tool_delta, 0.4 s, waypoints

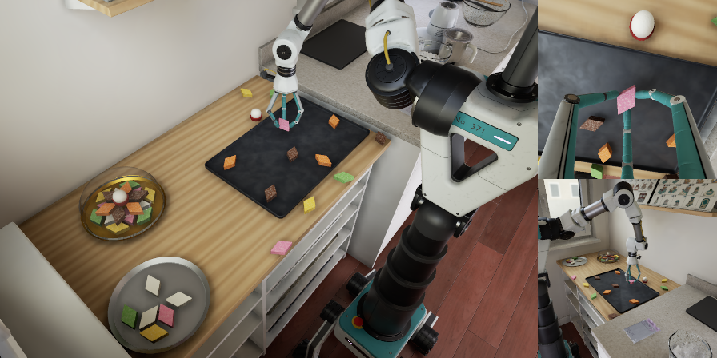R 57 861 1048, 0 100 -1, 86 0 50, 35, tips 0 -25 200, 19 12 200, -21 12 199. Base. Camera 915, 0 74 67, 100 0 0

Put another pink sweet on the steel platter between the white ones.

R407355472506494532485t500508498i494494498m506494498 B500500500
